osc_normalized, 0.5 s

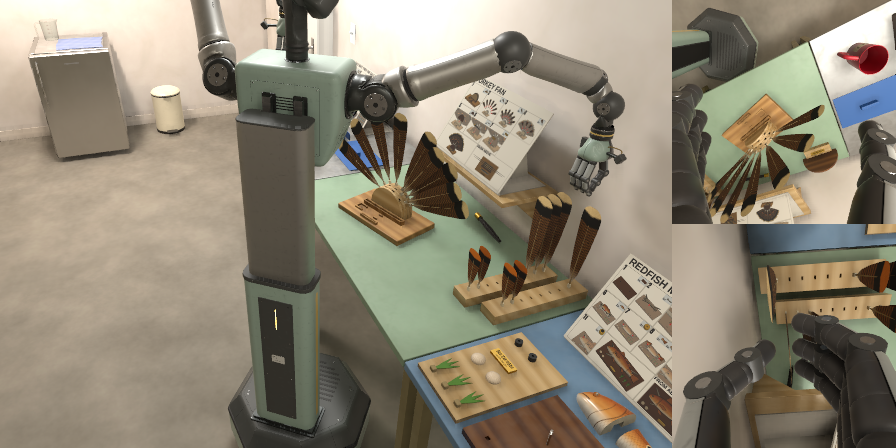R 189 -834 383, -8 -3 -100, -64 77 3, 14, tips 0 -17 145, 23 16 147, 0 15 146, -23 16 147. L 479 198 563, 0 0 -100, 99 16 0, 126, tips 0 76 145, 23 -74 147, 0 -74 147, -23 -74 147. Base. Camera -1320 -554 1120, 80 25 -54, 31 -95 1

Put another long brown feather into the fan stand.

[-0.104, -0.149, -0.158, 0.000, 0.000, 0.000, 0.78, 0.000, 0.000, 0.000, 0.000, 0.000, 0.000, 0.000, 0.000, 0.000, 0.000, 0.000, 0.000, -0.001, -0.002, 0.001, 0.000, 0.000, 0.000, -1.00, 0.000, 0.000, 0.000, 0.000, 0.000, 0.000, 0.000, 0.000, 0.000, 0.000, 0.000, 0.000, 0.000, 0.000, 0.000]
